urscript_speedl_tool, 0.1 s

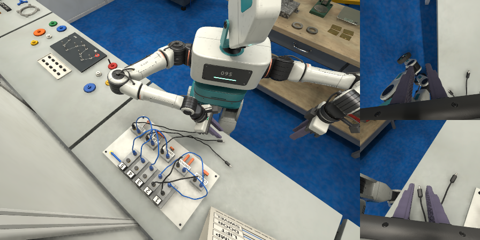R 199 812 386, 62 78 -10, -31 12 -94, 27. L 503 710 335, -7 100 5, -60 0 -80, 27. Base. Camera 1767, 0 87 49, 100 0 0

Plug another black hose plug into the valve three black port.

speedl(in_tool([-0.057, -0.002, 0.118, 0.04, 0.18, -0.55]), a=5) # right
rq_move(201) # right
speedl(in_tool([0.000, 0.000, 0.000, 0.00, 0.00, 0.00]), a=5) # left
rq_move(200) # left
set_base([0.000, 0.000, 0.00])
